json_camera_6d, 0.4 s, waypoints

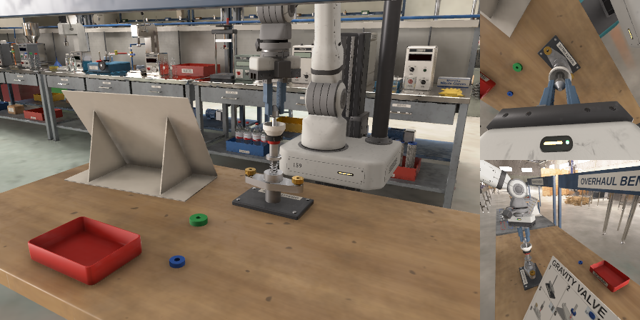R 81 -120 919, 1 95 32, 91 -14 38, 20. Base. Camera 420, -1 -95 -31
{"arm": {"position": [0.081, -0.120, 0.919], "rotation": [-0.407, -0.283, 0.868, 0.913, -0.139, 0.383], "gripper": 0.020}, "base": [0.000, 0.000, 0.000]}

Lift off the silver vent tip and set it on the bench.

{"arm": {"position": [0.081, -0.120, 0.919], "rotation": [-0.963, -0.076, 0.257, 0.268, -0.304, 0.914], "gripper": 0.014}, "base": [0.000, 0.000, 0.000]}
